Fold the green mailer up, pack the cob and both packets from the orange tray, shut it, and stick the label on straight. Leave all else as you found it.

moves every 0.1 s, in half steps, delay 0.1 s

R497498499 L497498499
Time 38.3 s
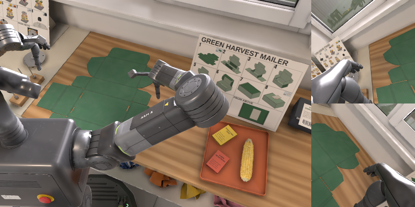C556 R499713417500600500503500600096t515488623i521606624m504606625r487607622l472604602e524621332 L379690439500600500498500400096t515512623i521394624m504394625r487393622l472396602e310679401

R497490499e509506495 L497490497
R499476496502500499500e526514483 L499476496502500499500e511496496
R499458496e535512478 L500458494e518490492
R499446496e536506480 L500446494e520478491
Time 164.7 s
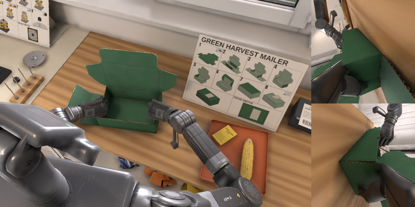C556 R499735399509572569401497517009t515539623i522563625m504563625r488562621l473560610e560702299 L439729409519542589402501521000t515458624i517447625m506455562r490457556l478458551e343702329

R512524505502498499500
R511528503503498496500
R512532505503498494500
R512536505503498494500
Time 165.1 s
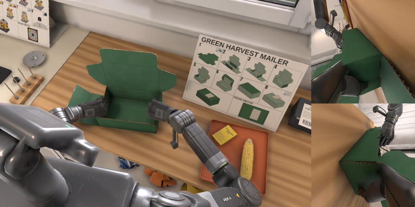C556 R500735399510572569402497517008t515539623i522562625m504562625r488561621l473560610e560703299 L439729409519543588402501520000t516458624i517447625m506455562r490457556l478458551e343702329

R511538503502496492500
R511538503504496491500
R511540503503496489500
R509540504503496489500
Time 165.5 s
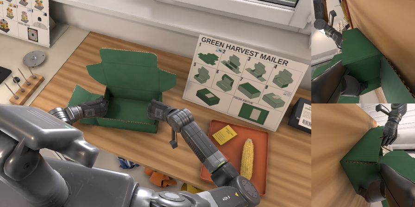C556 R500735399514572568402502518004t514540623i521559624m504560624r488560621l473560610e559703301 L439729409519543588402501520000t515458624i517447625m506455562r490457556l478458551e343702329

R509538504505496488500
R507536505505496488500
hold
R509534504504498495500
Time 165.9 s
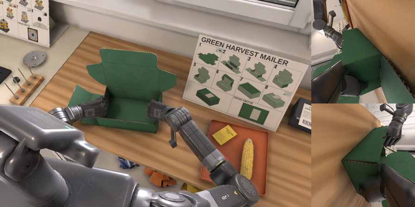C556 R500736399518572567402508517004t514541623i521560624m504560624r488560621l473560610e558703302 L439729409519543588402501520000t515458624i517447625m506455562r490457556l478458551e343702329

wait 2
Rt502509497i499496499m500499500
Rt500501500i500499500m500499500
Rt500499500i500501500m500501500r500501500l500501500
Rt500499500i500502500m500502500r500502500l500502500
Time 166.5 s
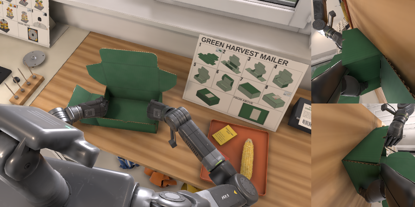C556 R500736399518572567402509517006t513540623i521561625m504560624r488560621l473560610e558703303 L439729409519543588402501520000t515458624i517447625m506455562r490457556l478458551e343702329

R509532504t500499499i500503500m500503500r500503500l500503500
Rt500498499i500503500m500503500r500504500l500504500
Rt501488500i500509500m500509500r500509501l500509500
Rt502478501i500514501m500515501r500512501l501512500
